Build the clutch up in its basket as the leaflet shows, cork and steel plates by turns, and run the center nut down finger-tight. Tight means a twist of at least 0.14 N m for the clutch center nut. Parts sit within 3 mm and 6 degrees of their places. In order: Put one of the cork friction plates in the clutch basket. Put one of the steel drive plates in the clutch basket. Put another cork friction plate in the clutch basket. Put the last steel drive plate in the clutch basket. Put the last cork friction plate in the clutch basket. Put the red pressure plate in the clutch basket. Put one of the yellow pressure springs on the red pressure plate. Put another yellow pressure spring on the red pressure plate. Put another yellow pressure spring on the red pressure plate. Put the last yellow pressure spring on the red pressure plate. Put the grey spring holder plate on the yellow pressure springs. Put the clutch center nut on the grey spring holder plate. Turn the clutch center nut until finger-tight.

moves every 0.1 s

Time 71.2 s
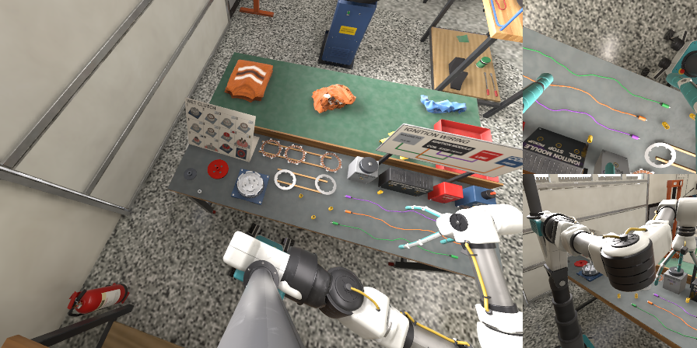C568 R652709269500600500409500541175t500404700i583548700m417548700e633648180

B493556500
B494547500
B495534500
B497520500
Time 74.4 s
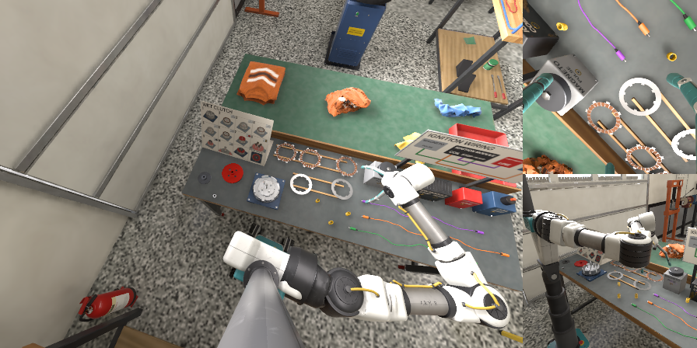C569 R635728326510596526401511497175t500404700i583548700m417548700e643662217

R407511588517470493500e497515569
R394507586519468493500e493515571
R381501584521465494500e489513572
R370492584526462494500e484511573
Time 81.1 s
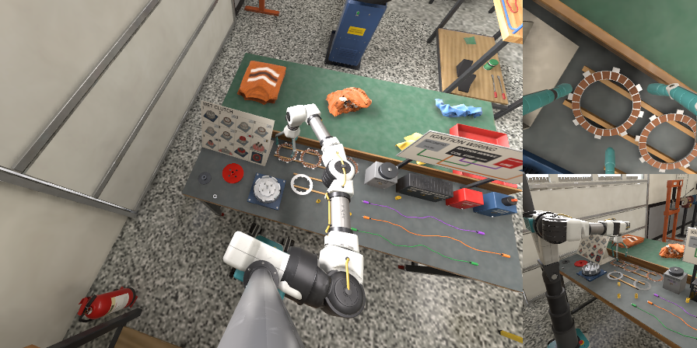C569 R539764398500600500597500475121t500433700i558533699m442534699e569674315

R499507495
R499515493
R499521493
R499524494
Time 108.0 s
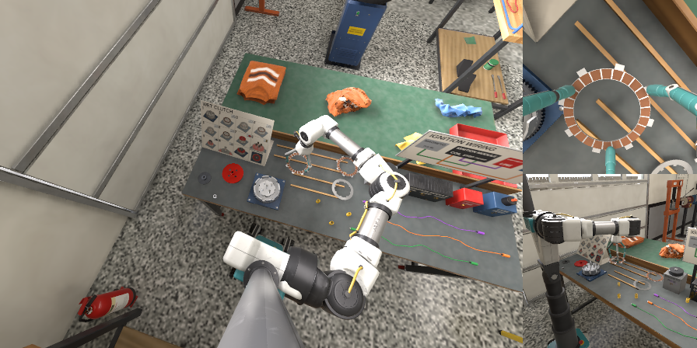C569 R548751365500600501600500500115t500438699i556533699m444533699e607665299

R438479453499492500500t500522499i471482498
R438479453499492500500
R438480453499492500500
R438484453499492500500
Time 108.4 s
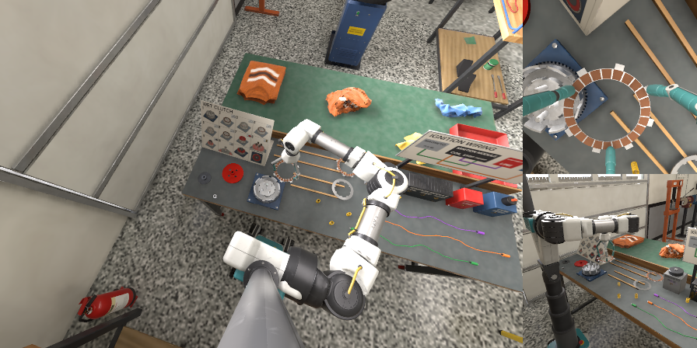C569 R530745351500600501600500508115t500438699i556533699m444533699e603662302

R438491453499492500500
R443506457499492500500
R450520463499492500500
R464532472499492501500
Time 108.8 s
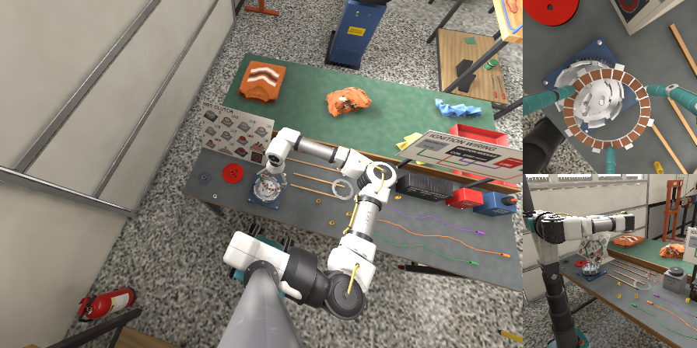C569 R513745339500600500599500516115t500438699i556533699m445533699e595663307

R476536481499492501500
R487532490
R493524495
R497515498
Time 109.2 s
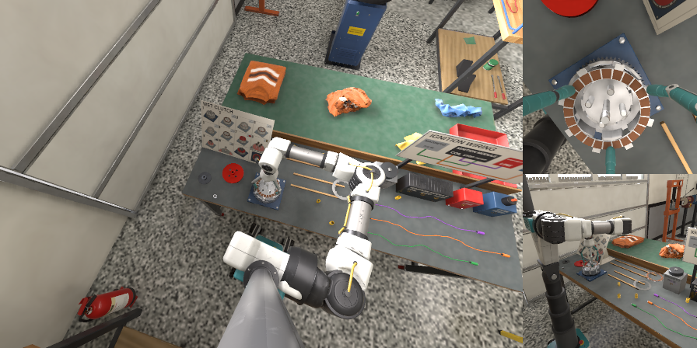C569 R507755334500600499597501523115t500438699i556533699m445533699e591669308

hold
hold
hold
hold
R498501499501500499500
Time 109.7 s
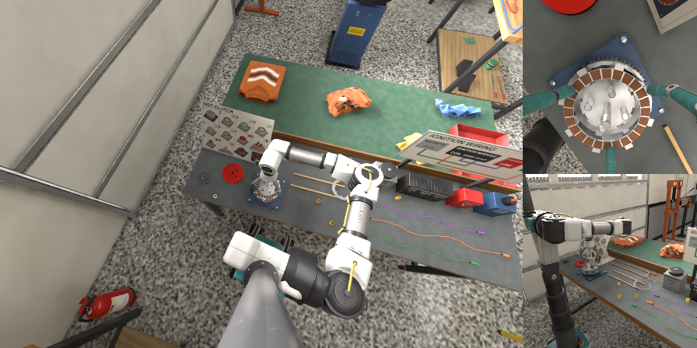C569 R507758334499600499597501523115t500438699i556533699m445533699e591670308

R497502500502499498500
R497505500
R497506500
R498510500
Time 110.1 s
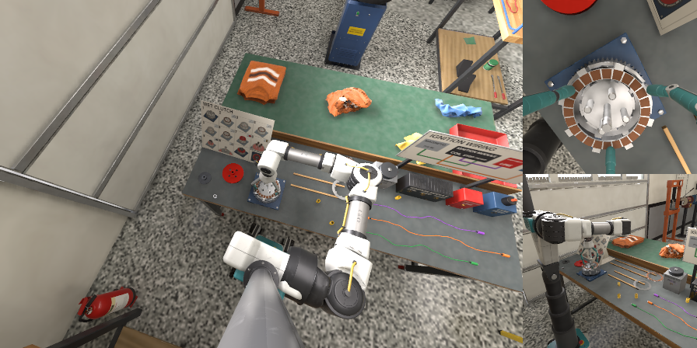C569 R507759334501600501597499524115t500438699i556533699m445533699e590670309

R499511499
R499511499
R499508499
R499505500
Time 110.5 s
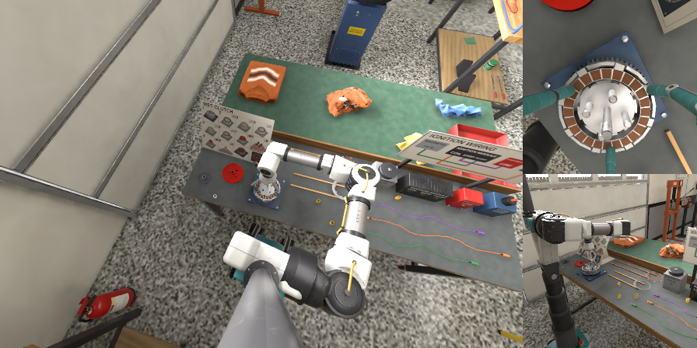C569 R507762334501600501597499524115t500438699i556533699m444533699e590672308

hold
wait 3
Rt500520500i474484499m527483499
Rt500510501i485490501m515490501
Rt500499501i498498501m502498501
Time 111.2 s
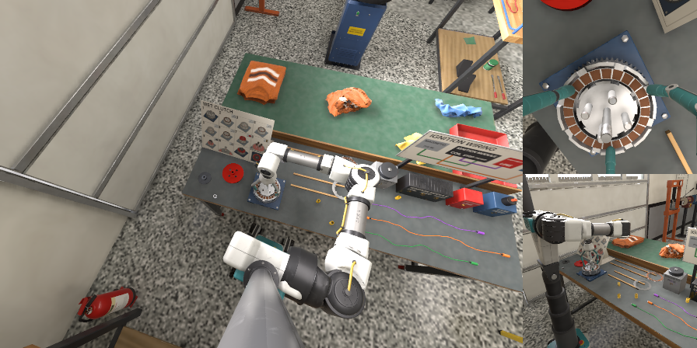C569 R507763334501600501597499524115t500437699i556533700m445533700e590673308

Rt500495500i502501500m497500500
Rt500495500i503501500m497501500
hold
Rt500496500m497502500
Rt500495500
Rm496503500
Rt500494500
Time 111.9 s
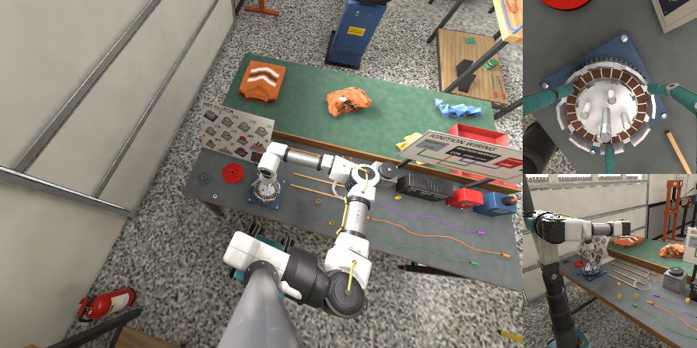C569 R507763334501600501597499524119t500435700i558533700m443532700e589672308

Rm495503499
Rt500493499
Rm495504499
Rt500493499m494504499
Rt500492499
R498497499
R499492499m494505499
R503484501500501500500t500491499m493505499
R510476504500503500500
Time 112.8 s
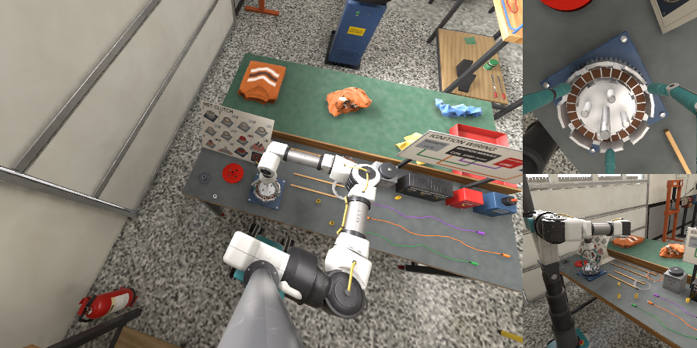C569 R507761334501600501597499524127t500428699i558533700m438536699e590671308

R523473511500505500500t500501500m501499501
R538476517500508500500t500506501m504497501
R551483524500509500500
R560491528500510500500m503498500
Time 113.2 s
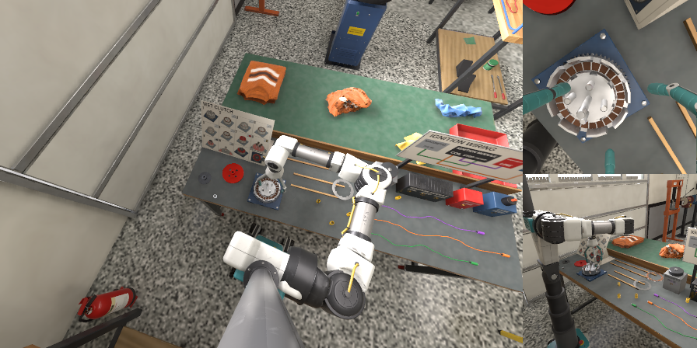C569 R517754339501600501598499518124t500431700i558533700m440535700e598667305

R565499529500511500500t500501500
R568504529500511500500
R569507526500511500500
R571508522500511500500
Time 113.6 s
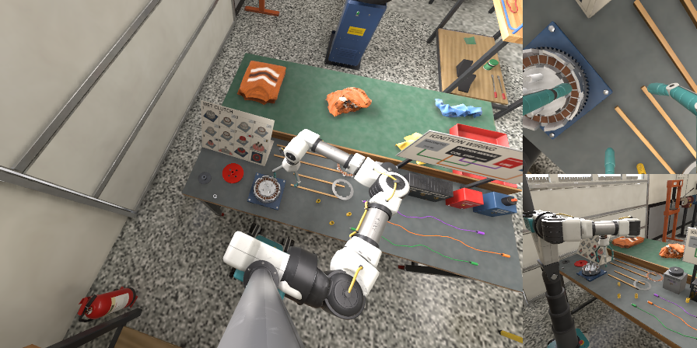C569 R537755347500600501600500506122t500432700i558533700m442534699e609666297

R572509515500511500500
R574509508500511500500
R574509502500511500500
R574509496500511499500
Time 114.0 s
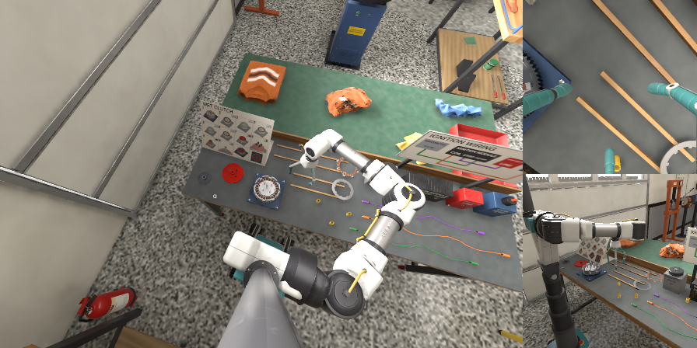C569 R559758351500600500600500495122t500432700i558533700m442534699e619667287

R574509491500511499500e532497461
R573509487500511499500
R572508483500511500500
R571508479500511500500
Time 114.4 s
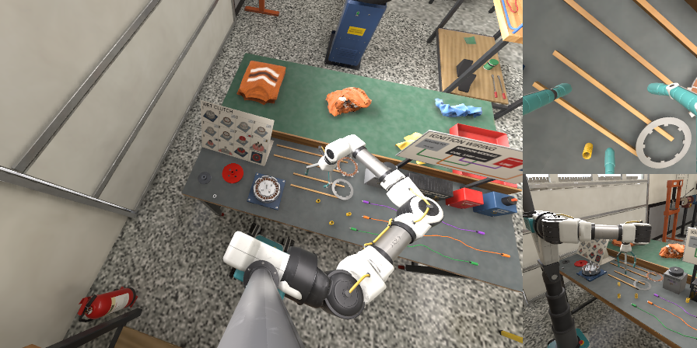C569 R578760349500600500599500485122t500432700i558533700m442534699e628666275

R570508476500511500500
R569508474500511500500
R563507474500510500500
R556506476500508500500
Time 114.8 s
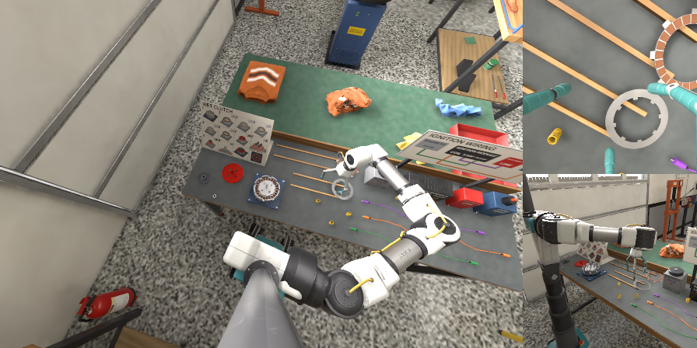C569 R602763341500600500596500472122t500432700i558533700m442534699e635667262

R545505479500506499500
R534504484
R522502489
R512500494
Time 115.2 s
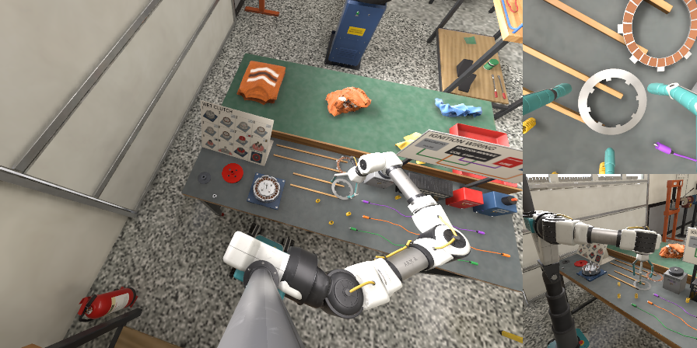C569 R614765336500600500594500467122t500432700i558533700m442534699e638667254

R505499497
hold
hold
hold
R500503500499500502500
